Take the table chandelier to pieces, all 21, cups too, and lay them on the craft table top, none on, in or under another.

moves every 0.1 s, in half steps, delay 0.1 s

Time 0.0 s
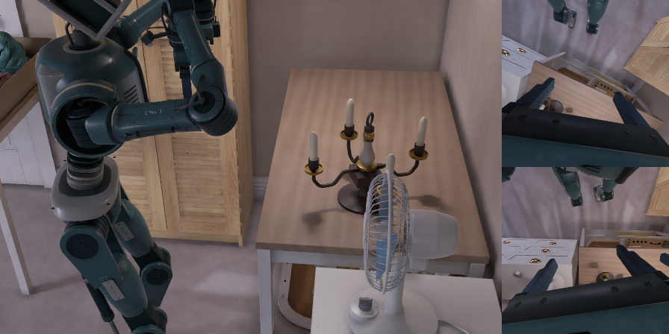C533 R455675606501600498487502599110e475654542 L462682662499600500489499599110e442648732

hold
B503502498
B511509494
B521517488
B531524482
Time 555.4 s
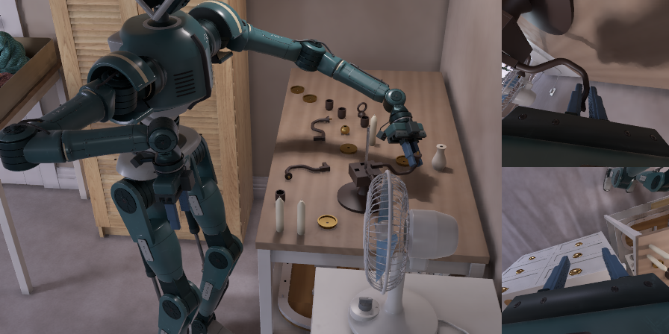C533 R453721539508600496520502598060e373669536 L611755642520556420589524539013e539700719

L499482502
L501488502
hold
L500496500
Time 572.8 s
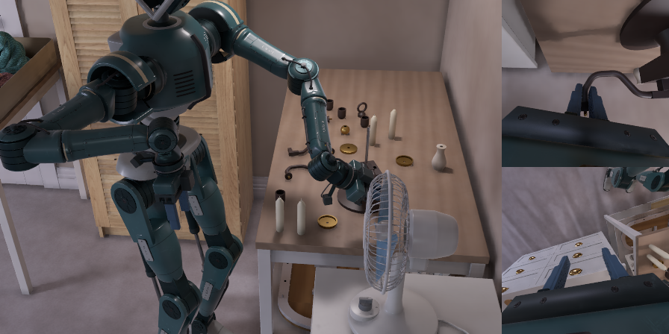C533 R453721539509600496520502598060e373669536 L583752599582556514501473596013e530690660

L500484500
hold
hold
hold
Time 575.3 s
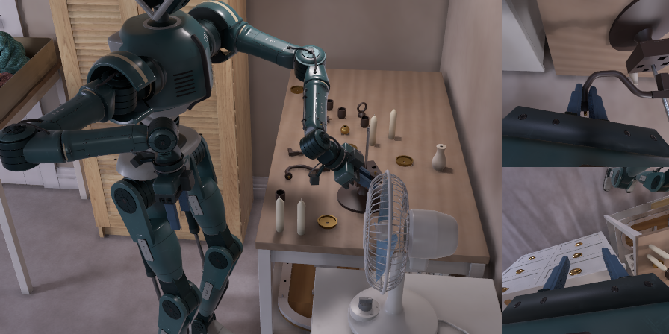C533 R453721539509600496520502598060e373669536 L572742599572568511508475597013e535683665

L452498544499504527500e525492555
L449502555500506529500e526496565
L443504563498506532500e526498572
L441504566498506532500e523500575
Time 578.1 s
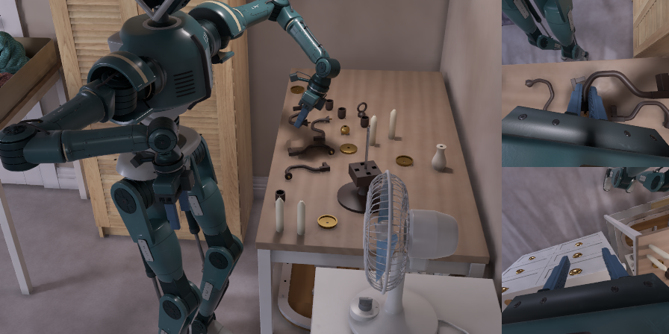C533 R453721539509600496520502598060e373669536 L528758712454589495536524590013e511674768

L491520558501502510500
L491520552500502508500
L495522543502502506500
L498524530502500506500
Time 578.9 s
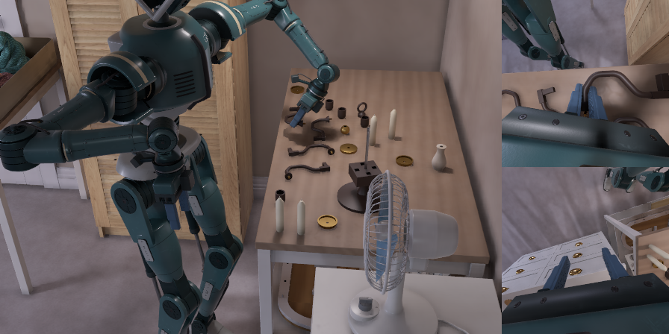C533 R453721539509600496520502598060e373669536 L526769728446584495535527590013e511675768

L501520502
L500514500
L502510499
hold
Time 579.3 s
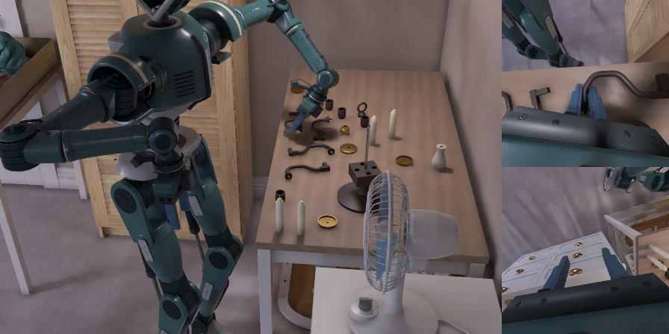C533 R453721539509600496520502598060e373669536 L526773728446584495535527590013e512677767

hold
L500498500
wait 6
L500506500501502502500
L500514500
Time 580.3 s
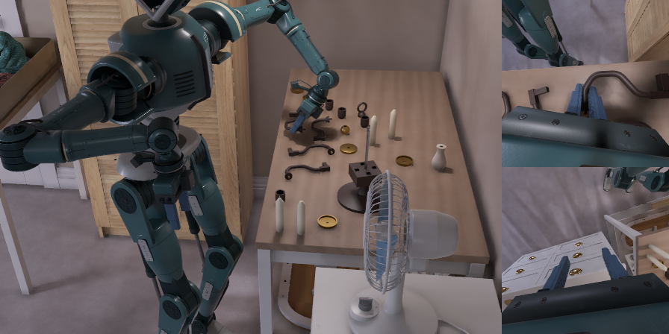C533 R453721539509600496520502598060e373669536 L526774728446584496535527590013e513677767

L500518500
L501514502
L501508502
hold
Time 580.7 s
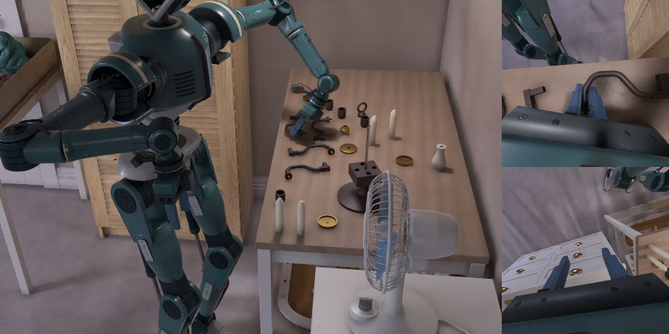C533 R453721539509600496520502598060e373669536 L526777728446584496535527589013e514678765

hold
hold
L500500500499500498521
hold
hold
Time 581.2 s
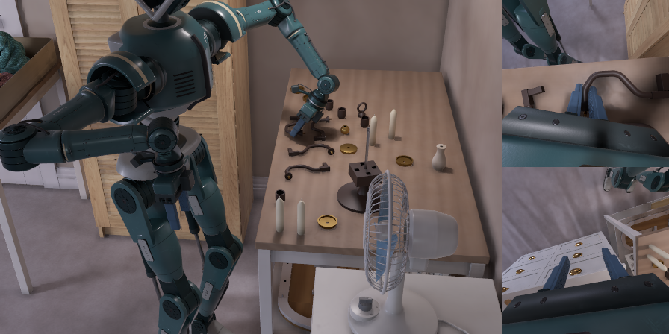C533 R453721539509600496520502598060e373669536 L526777728446584496535527590021e514678766

hold
hold
hold
hold
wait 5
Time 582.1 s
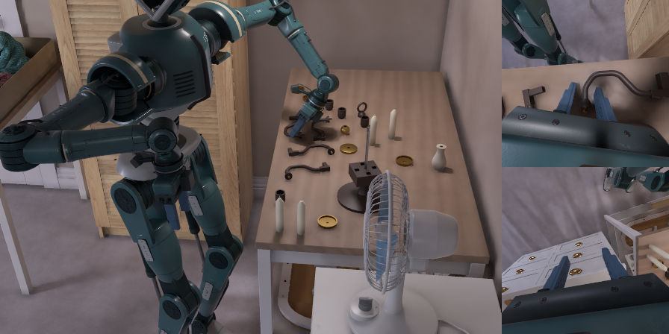C533 R453721539509600496520502598060e373669536 L526777728446584496535527590034e514678766

hold
L506488500500500500540
L515472500500500500540
L520450499499498498540
L521434501502496493536
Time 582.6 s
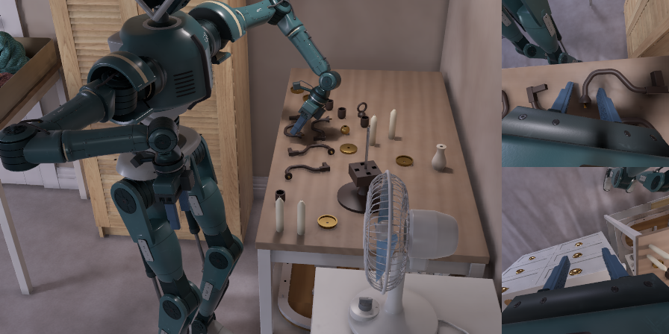C533 R453721539508600496520502598060e373669536 L529771728447585496535527590053e512676767

L514424498504490484500
Re500498500 L503420497506486476500e437462536
L497418497507484471500e425464537
L496418495509484471500e426470533
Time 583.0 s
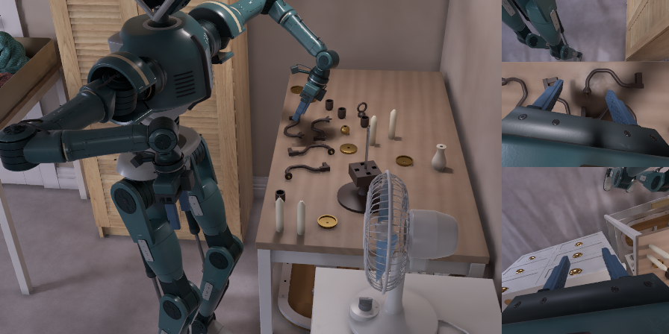C533 R453721539508600496520502598060e373669536 L530755728462592495531518594080e500669774

L496416495509484471500e428474526
L498418494507484471500
L496418495507484473500
L496422495505486474500
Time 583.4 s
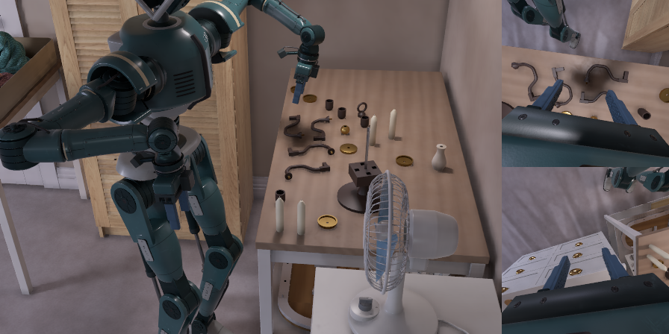C533 R453721539508600496520502598060e373668536 L530737727483599498521506597080e485664779

L498434494506488478500
L500446494505490482500
L501464496503492489500
L500478500502496491500
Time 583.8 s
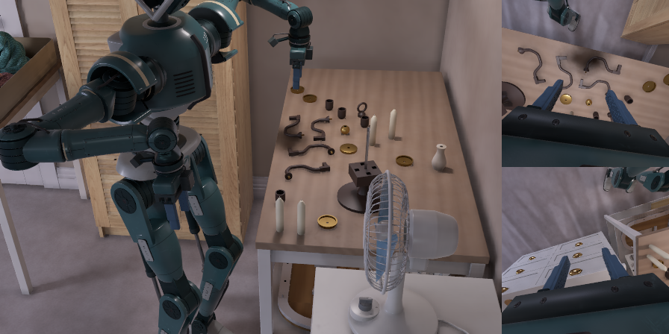C533 R453721539509600496520502598060e373668536 L530725725498600501514500599080e478662780

L500490500
hold
hold
hold
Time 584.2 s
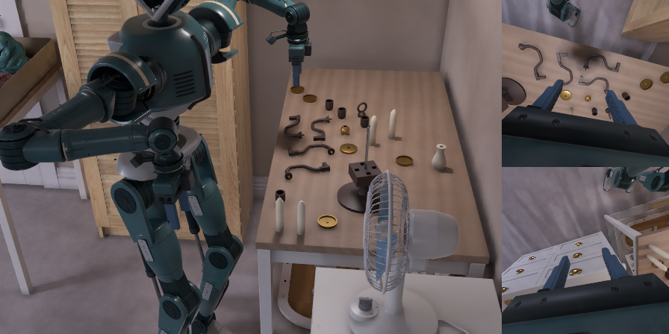C533 R453721539509600496520502598060e373668536 L530723725500600501514499599080e477662780

hold
hold
hold
hold
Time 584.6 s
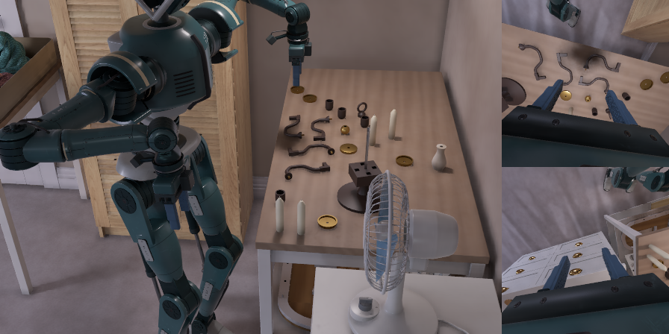C533 R453721539509600496520502598060e373668536 L530724725500600501514499599080e477662780

hold
hold
hold
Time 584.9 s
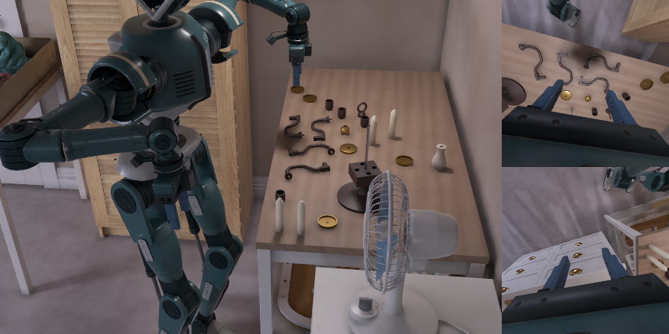C533 R453721539509600496520502598060e373668536 L530724725499600501514499599080e477662780

hold
hold
hold
hold
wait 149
done
